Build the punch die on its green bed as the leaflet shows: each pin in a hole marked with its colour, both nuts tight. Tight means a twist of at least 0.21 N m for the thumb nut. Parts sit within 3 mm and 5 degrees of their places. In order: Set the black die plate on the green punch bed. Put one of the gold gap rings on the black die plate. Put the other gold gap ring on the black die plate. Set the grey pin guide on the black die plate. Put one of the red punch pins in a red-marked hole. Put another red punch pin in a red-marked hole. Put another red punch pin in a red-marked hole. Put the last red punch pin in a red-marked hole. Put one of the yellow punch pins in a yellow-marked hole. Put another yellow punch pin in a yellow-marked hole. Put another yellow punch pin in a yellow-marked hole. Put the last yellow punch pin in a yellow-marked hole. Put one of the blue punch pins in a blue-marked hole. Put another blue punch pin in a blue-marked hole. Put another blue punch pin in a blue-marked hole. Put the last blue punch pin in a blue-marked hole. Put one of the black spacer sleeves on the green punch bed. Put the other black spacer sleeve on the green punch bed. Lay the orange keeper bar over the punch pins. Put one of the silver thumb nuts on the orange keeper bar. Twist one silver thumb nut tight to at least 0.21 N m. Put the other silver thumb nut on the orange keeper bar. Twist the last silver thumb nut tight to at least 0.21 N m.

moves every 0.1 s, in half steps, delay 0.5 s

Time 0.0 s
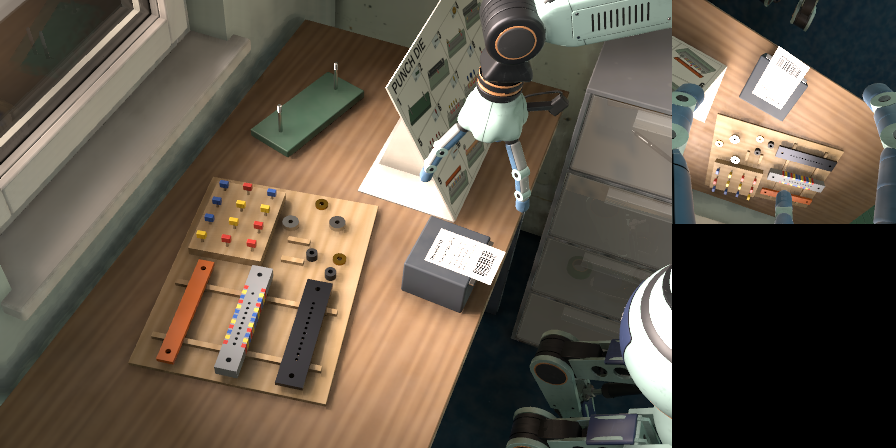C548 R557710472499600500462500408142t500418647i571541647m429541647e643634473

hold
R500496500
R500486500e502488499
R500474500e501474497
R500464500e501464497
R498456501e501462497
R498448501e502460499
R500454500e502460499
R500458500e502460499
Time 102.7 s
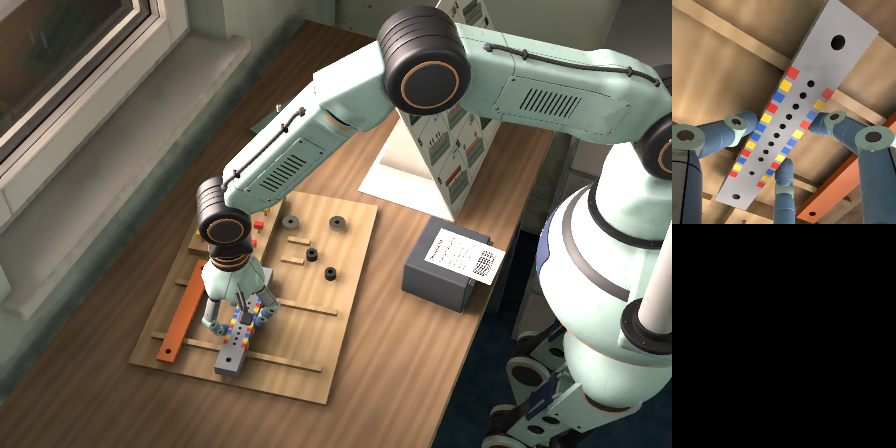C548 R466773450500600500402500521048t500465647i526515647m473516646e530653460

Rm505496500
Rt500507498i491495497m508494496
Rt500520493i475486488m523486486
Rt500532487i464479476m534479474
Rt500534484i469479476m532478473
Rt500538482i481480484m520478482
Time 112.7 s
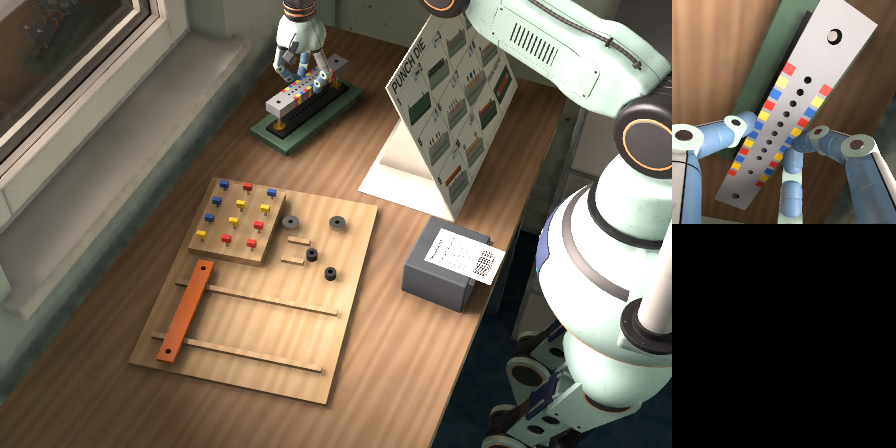C548 R487760582503600497424504565024t500466646i507511641m497511640e547668531

hold
R502496499m517472476
R502500499
R502504499
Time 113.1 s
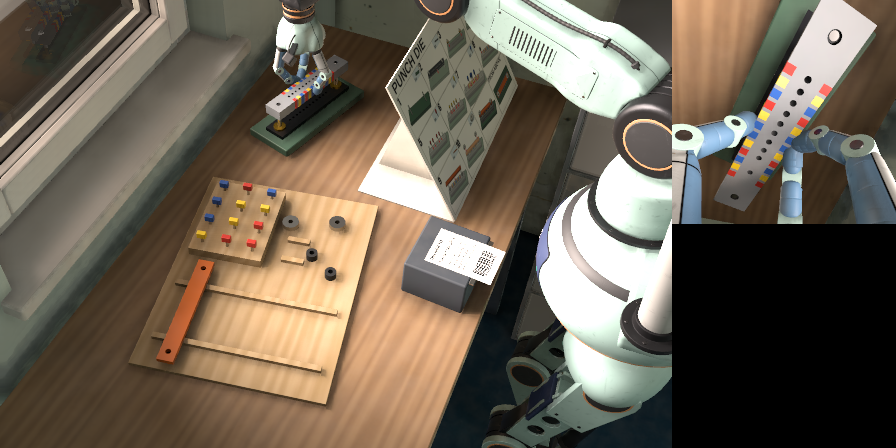C548 R487761582504600497424505565023t500466646i507511641m496511640e547670531

R502510499
R500510500
R500510500
R500508500
R500508500
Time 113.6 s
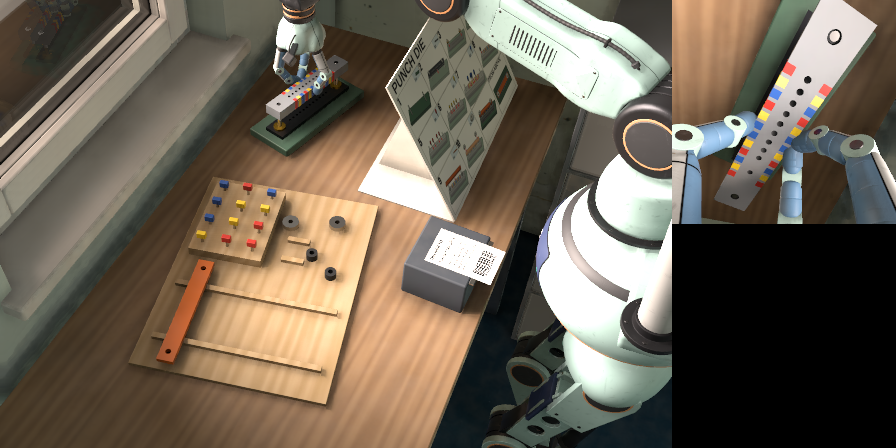C548 R487761582503600497424505565023t500466646i507511641m496511640e547670531

R500508500
R502510499
R502510499
R502510499
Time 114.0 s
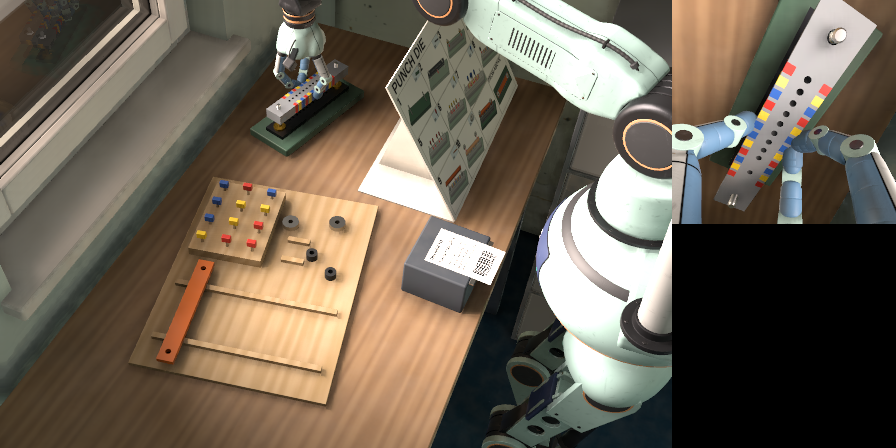C548 R487764582503600497424505565023t500466646i507511641m496511640e547671531

R500508500
R500508500
R500508500
R500508500
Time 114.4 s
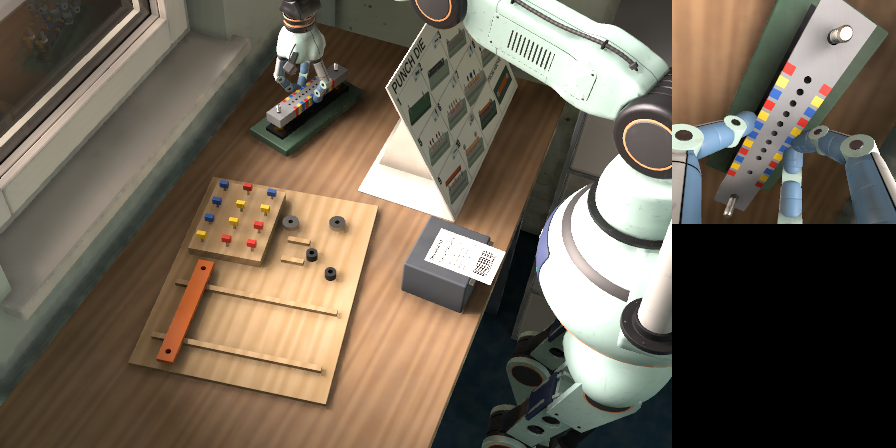C548 R487766582503600497424505565023t500466646i507511641m496511640e547673531

R500504500
hold
R500496500
hold
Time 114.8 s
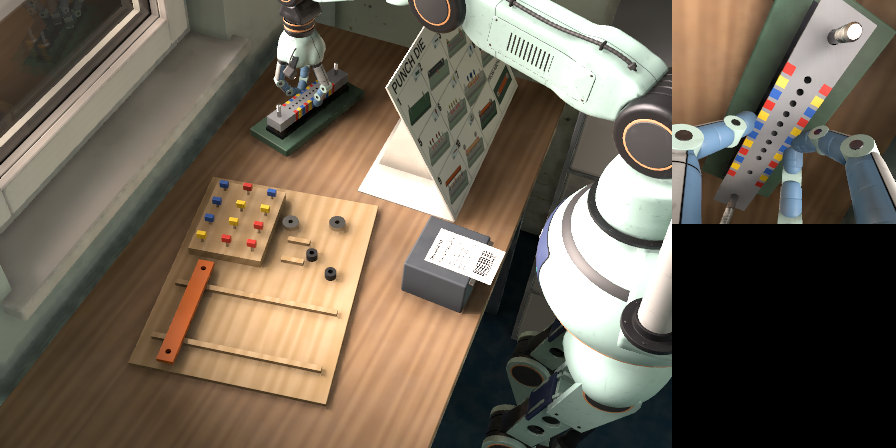C548 R487768582503600497424505565023t500466646i507511641m496511640e546675531

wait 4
R502500499t500519494i489490492m510484490
R502498499501500502500t500501500i499500500m501500500
Rt500498500i502501500m498501500
Rt500496500i503502500m497502500
R500500500t500490499i516507502m484507502
Rt500488500i520508504m475511504
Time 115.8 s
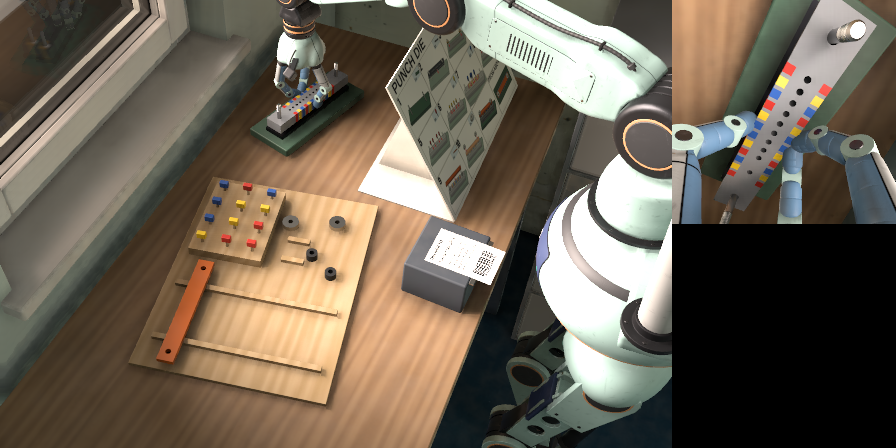C548 R487769582503600497424505565023t500465646i507511641m496511640e546676531

Rt500494500i520506504m475507504
Rt500502500i514503503m483503503
R497488499t500507500
R491468500500498500500i504500501
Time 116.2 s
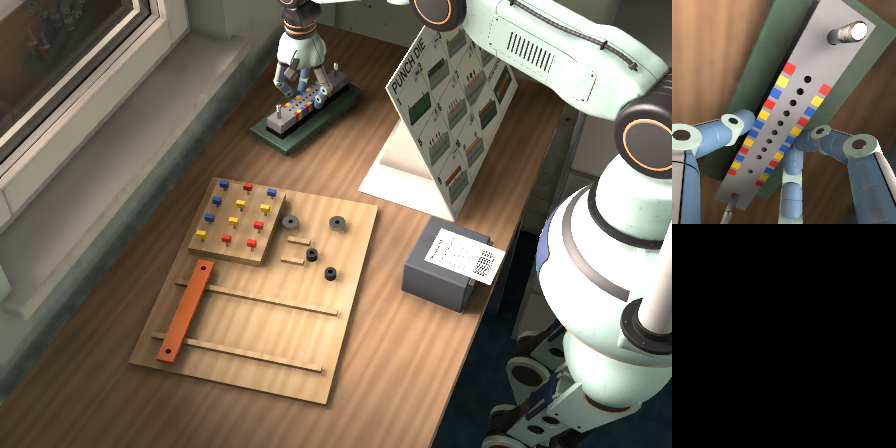C548 R487769582503600497424504565029t500462647i509513641m494513641e546674531

R477452487499494498500i502500501
R459450463501490497500
R447458435501484497500i501500500
R444468412499480498500
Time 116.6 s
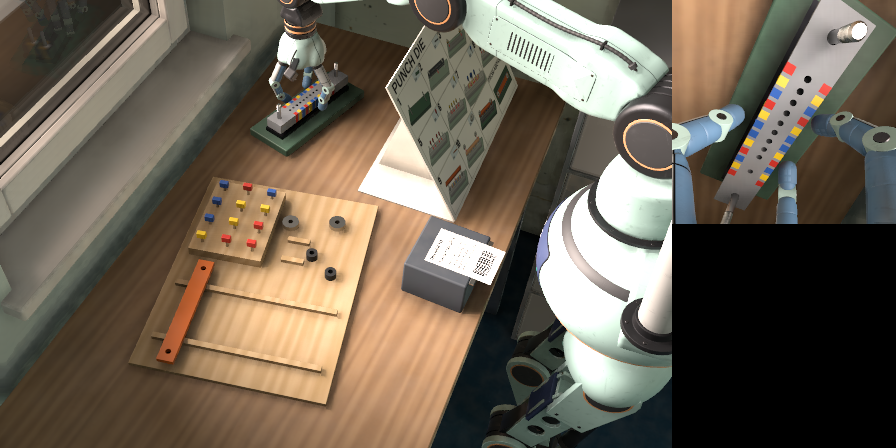C548 R487769582503600497424504565063t500454646i530520645m469521645e546675531

R448478399499478498500
R454486393499476498500
R459492390499474498500
R464500392498474496500
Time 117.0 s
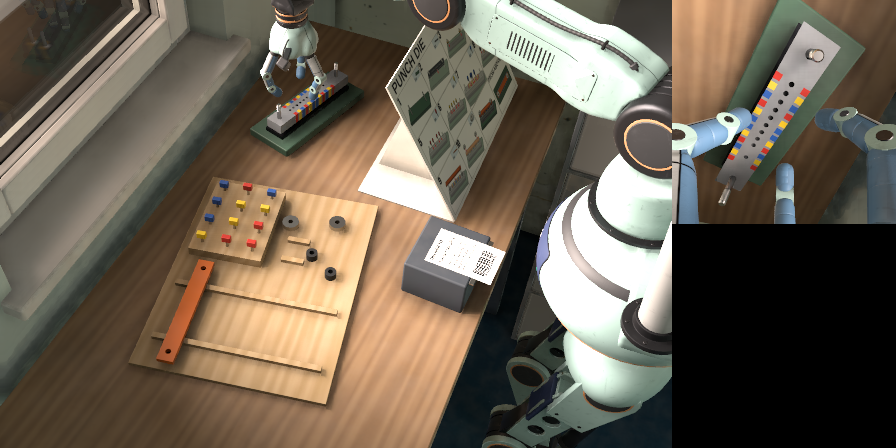C548 R482760579504600497421504562063t500459646i534520647m466520646e545672529

R470506389498476496500
R474512389498478496500
R484516399497480499500
R494524412497484499500
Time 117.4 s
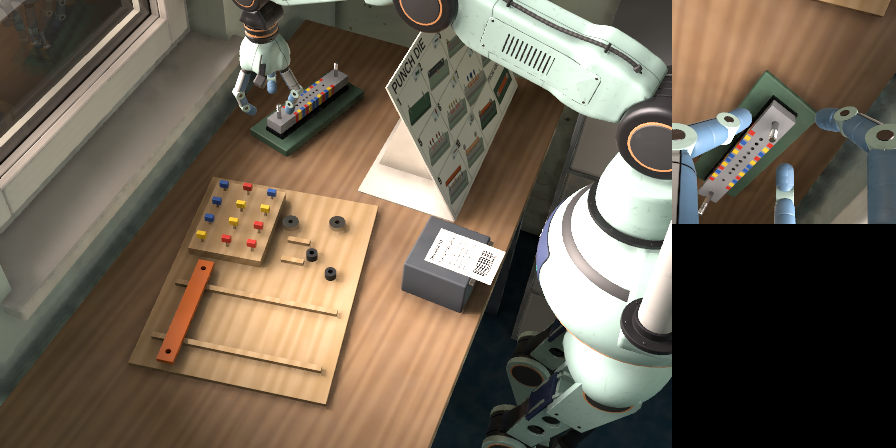C548 R471755558505600498412506548064t500460646i534520647m466520646e538665517

R503526435497488499500
R511528458499492498500
R511520478
hold
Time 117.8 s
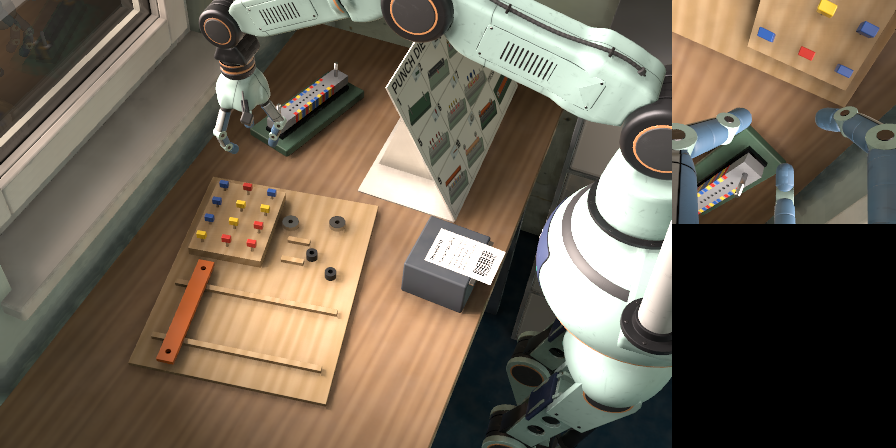C548 R464756534508600499405508531064t500460646i534520647m466520646e534660505

hold
R500500500
hold
Rt500511500i490494500m509494500
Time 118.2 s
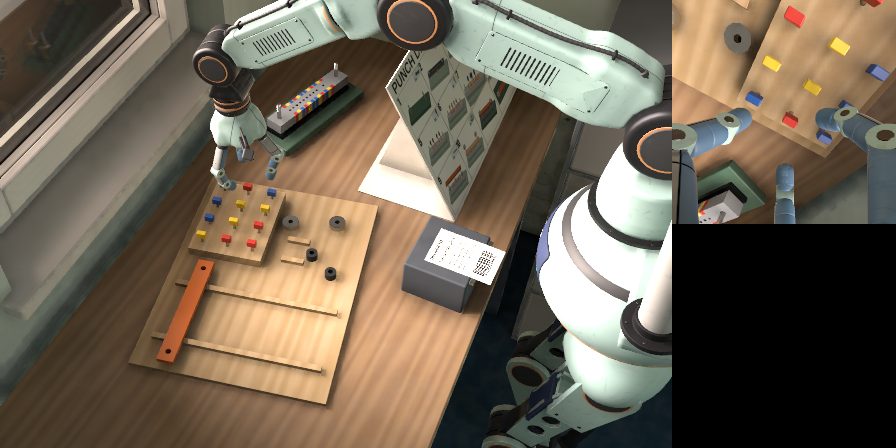C548 R465762519509600499403509522064t500460646i534520647m466520646e532658498

Rt500512500
R499502503t500512500i490494500m509494500
Rt500512500i489494500m509494500
R498502501t500511500i490494500m509494500
Rt500503499i495498498m504498499
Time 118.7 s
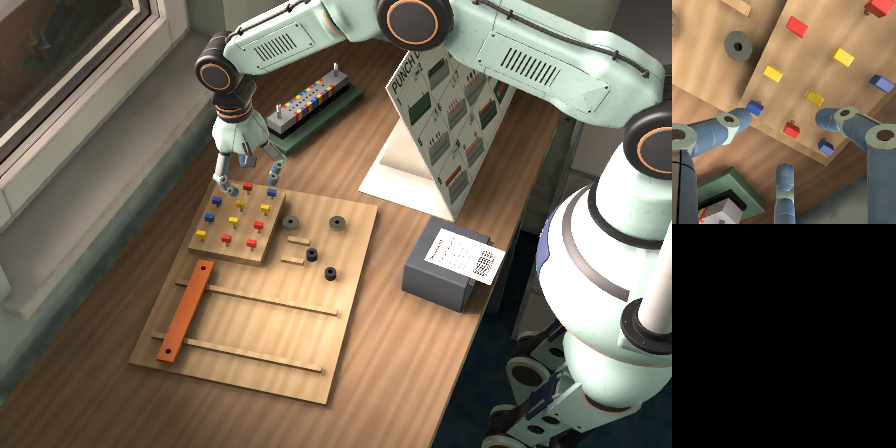C548 R465763518509600499403509522063t500460646i534520647m466520646e532658497

R498502501t500513494i483490491m517490492
R498502501t500503499i495497498m504498499
R500506500t500514495i484490492m516491492
R500514500t500519489i477487483m522487483
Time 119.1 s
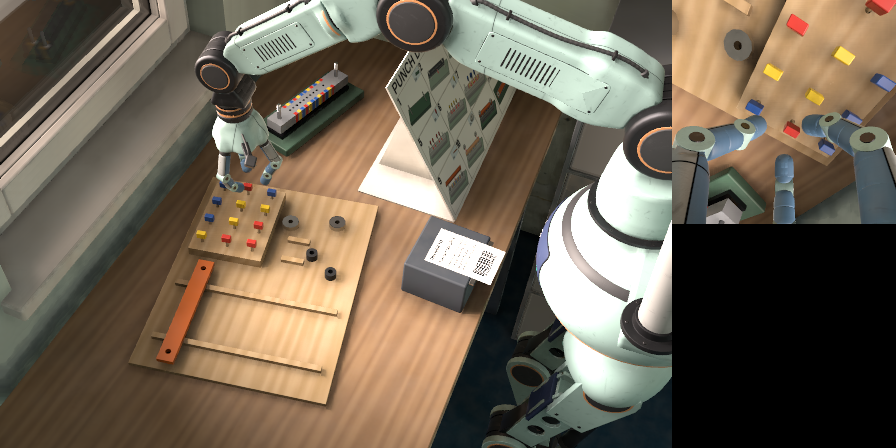C548 R465763518509600499403509522034t500476647i521512647m478513646e532658497

R500518500t500499501i501500501m500500501
R500518500t500490505i511507507m491506507
R500514500t500491505
R500512500i509506505m492505505
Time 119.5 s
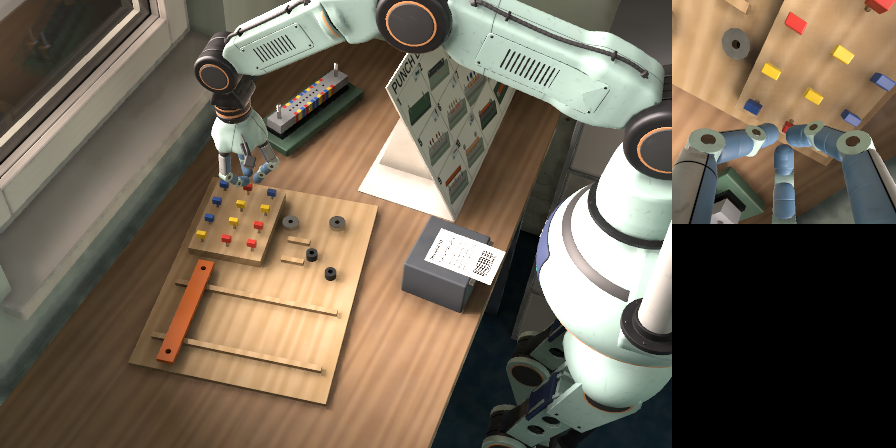C548 R465764518509600499403509522010t500485644i510506642m489507643e531659497

R502516499i510506505m490505505
Ri511507506m489506506
Ri513508507m487507507
Ri515509507m486508507
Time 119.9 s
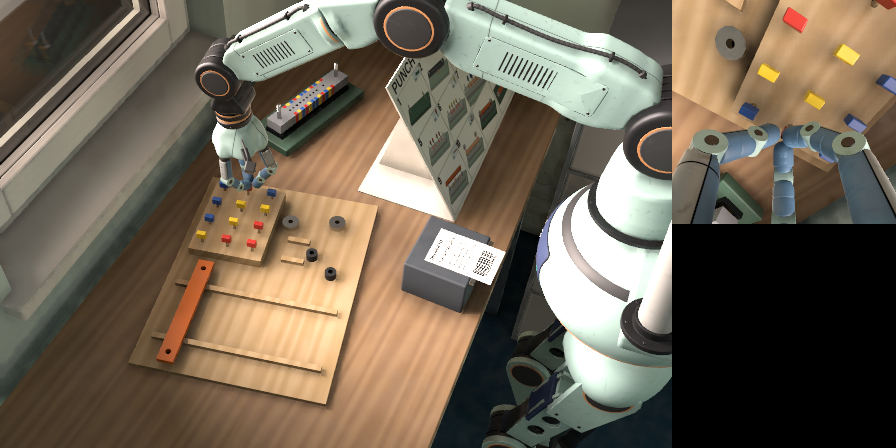C548 R465766518509600499403509522006t500485645i508504642m492505642e531661498

Ri516509508m484508508
R500506500i505503502m484509508
R502484499i496498498m482510508
R501476502i494496497m482511508
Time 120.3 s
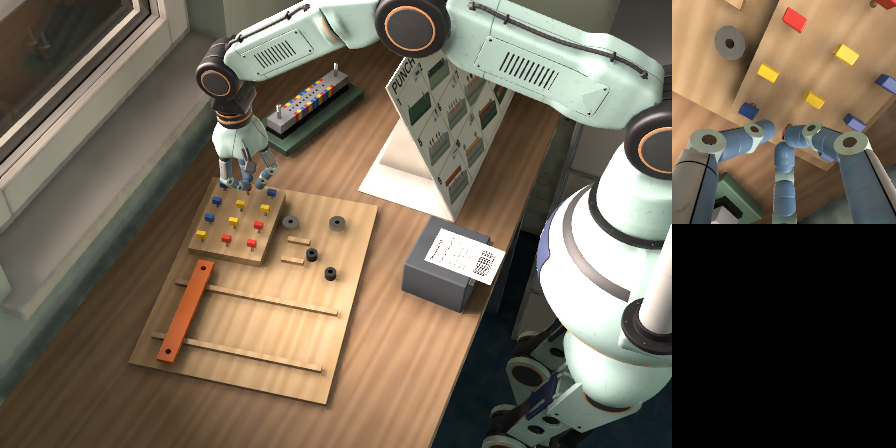C548 R465766518508600499403508522009t500482646i508505642m492505642e531661498

R498480501m501500499
Rm509496497
Rm510495496
Rm506497498
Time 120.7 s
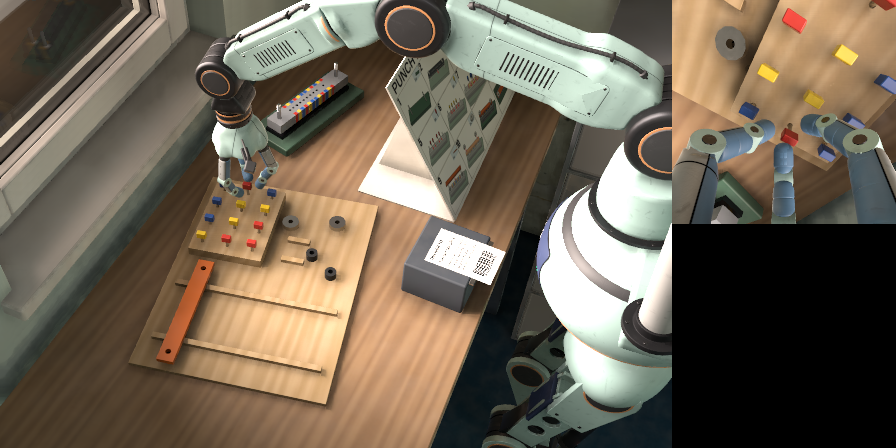C548 R465766518509600499403509522024t500482646i521513649m484508647e531660498

hold
hold
hold
hold
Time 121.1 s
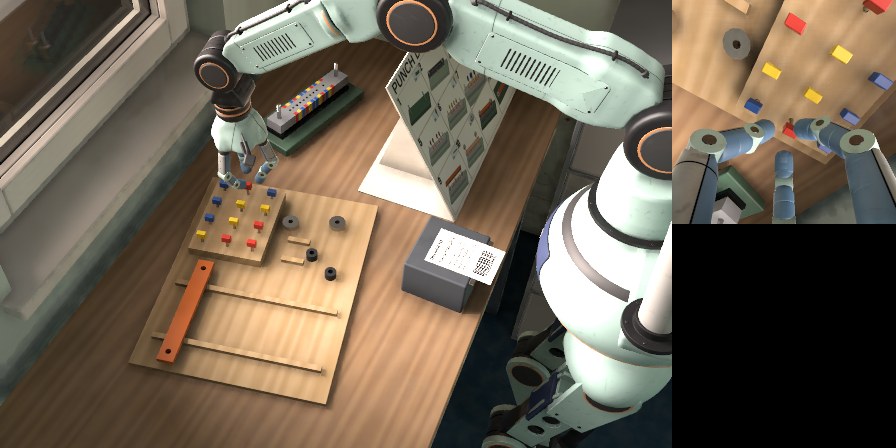C548 R465763518509600499403509522024t500482646i516509647m480511648e532658497

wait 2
R499510503
R498520505498498501500
R500524504
R499520503500498500500
R500514500
R499510498
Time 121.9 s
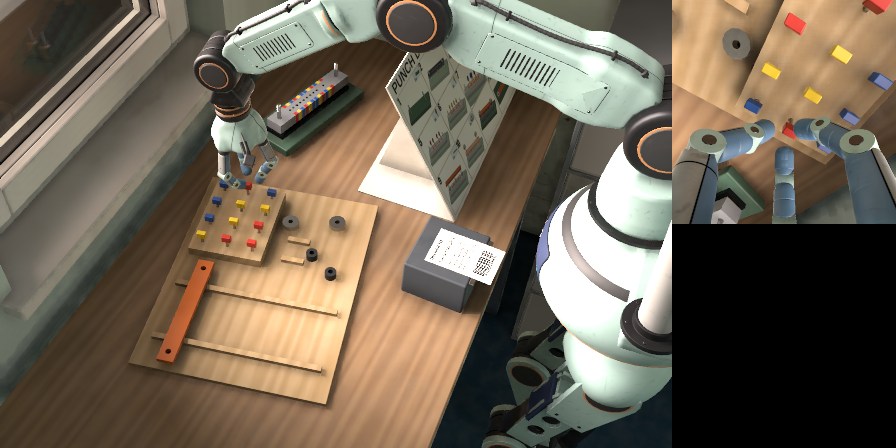C548 R465763518509600499403509522021t500482646i516509647m484509647e532658497

R500506500
hold
hold
hold
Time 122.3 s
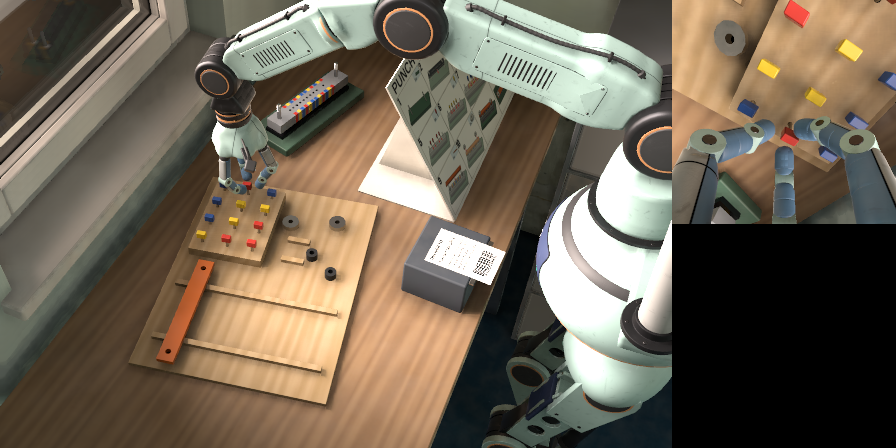C548 R464768519509600498402509520021t500482646i516509647m484509647e531662498

Rt500505500i496498500m505497500
hold
Rt500505500i496498500m505497499
Rt500505500i495497500m505497499
Rt500505500i495497500m505497500
Rt500505500i499500500m501500500
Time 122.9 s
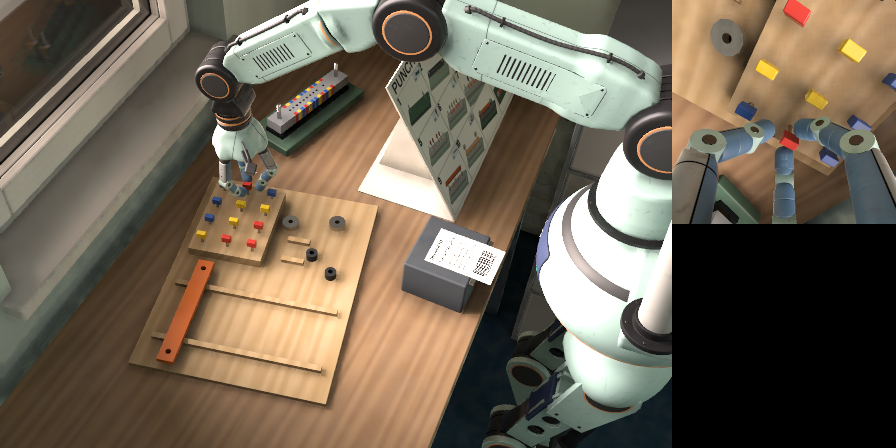C548 R464769519509600498402509520021t500482646i516509647m484509647e531663498

Rt500501499i497499498m503499498
Rt500504497i492496495m507496495
Rt500504497i490494495m509495495
Ri491495496m508496496
